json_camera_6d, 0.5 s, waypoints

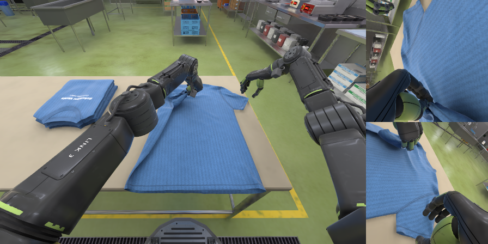R 325 -144 687, 1 68 74, -71 -52 48, 39, tips 15 20 124, 21 74 125, 4 74 125, -13 75 122, -28 76 110. L 27 -150 726, -43 26 86, -88 6 -46, 0, tips 9 -55 118, 18 -55 126, 3 -62 129, -12 -48 122, -28 -50 109. Base. Head 0 47. Camera 1302, 0 -68 -73
{"right": {"position": [0.325, -0.144, 0.687], "rotation": [-0.708, 0.523, -0.475, -0.707, -0.518, 0.482], "gripper": 0.039, "thumb": [0.015, 0.020, 0.124], "index": [0.021, 0.074, 0.125], "middle": [0.004, 0.074, 0.125], "ring": [-0.013, 0.075, 0.122], "little": [-0.028, 0.076, 0.110]}, "left": {"position": [0.027, -0.150, 0.726], "rotation": [0.176, 0.963, -0.205, -0.884, 0.063, -0.464], "gripper": 0.000, "thumb": [0.009, -0.055, 0.118], "index": [0.018, -0.055, 0.126], "middle": [0.003, -0.062, 0.129], "ring": [-0.012, -0.048, 0.122], "little": [-0.028, -0.050, 0.109]}, "base": [0.000, 0.000, 0.000], "head": [-0.001, 0.821]}

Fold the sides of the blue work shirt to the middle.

{"right": {"position": [0.326, -0.144, 0.687], "rotation": [-0.708, 0.524, -0.474, -0.706, -0.517, 0.483], "gripper": 0.039, "thumb": [0.015, 0.020, 0.124], "index": [0.021, 0.074, 0.125], "middle": [0.004, 0.074, 0.125], "ring": [-0.013, 0.075, 0.122], "little": [-0.028, 0.076, 0.110]}, "left": {"position": [0.053, -0.131, 0.741], "rotation": [0.249, 0.959, -0.137, -0.883, 0.166, -0.439], "gripper": 0.000, "thumb": [0.019, -0.070, 0.109], "index": [0.020, -0.036, 0.117], "middle": [0.004, -0.045, 0.120], "ring": [-0.012, -0.048, 0.122], "little": [-0.028, -0.050, 0.109]}, "base": [0.000, 0.000, 0.000], "head": [-0.001, 0.819]}
